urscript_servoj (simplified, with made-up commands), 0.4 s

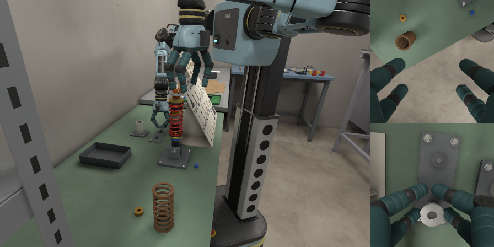R joints 72 46 -126 106 -126 38 -78, 354 -163 51, 8 19 -98, 92 -38 0, 3, tips 19 -12 127, 19 7 126, -19 21 131, -19 -22 131. L joints 99 84 -88 123 -83 99 -111, 378 338 394, 0 0 -100, -87 -50 0, 63, tips 18 39 131, 19 -40 131, -19 -40 131, -19 40 131. Torso joints 807. Base. Camera 550 828 511, -29 -87 -40, -95 31 3
right: servoj([1.2511, 0.8013, -2.1908, 1.8532, -2.1995, 0.6651, -1.3675])
right: rq_move(249)
right: set_thumb([0.019, -0.012, 0.127])
right: set_index([0.019, 0.007, 0.126])
right: set_middle([-0.019, 0.021, 0.131])
right: set_ring([-0.019, -0.022, 0.131])
left: servoj([1.7238, 1.4705, -1.5290, 2.1444, -1.4488, 1.7220, -1.9362])
left: rq_move(111)
left: set_thumb([0.018, 0.039, 0.131])
left: set_index([0.019, -0.040, 0.131])
left: set_middle([-0.019, -0.040, 0.131])
left: set_ring([-0.019, 0.040, 0.131])
set_torso([0.807])
set_base([0.000, 0.000, 0.0000])

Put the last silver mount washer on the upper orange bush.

right: servoj([1.2720, 0.7969, -2.1845, 1.8583, -2.1678, 0.6787, -1.3823])
right: rq_move(255)
right: set_thumb([0.019, -0.010, 0.127])
right: set_index([0.019, 0.004, 0.124])
right: set_middle([-0.019, 0.001, 0.123])
right: set_ring([-0.019, -0.001, 0.123])
left: rq_move(110)
left: set_thumb([0.018, 0.040, 0.131])
left: set_index([0.019, -0.041, 0.131])
set_base([0.000, 0.000, -0.0003])
